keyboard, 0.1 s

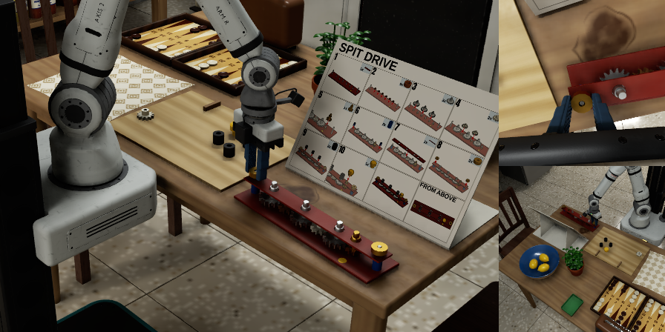R 41 860 1458, 0 100 -1, 57 0 -82, 28. Base. Camera 920, 2 50 86, 100 -3 0

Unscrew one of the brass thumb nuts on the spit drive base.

> q13 x9
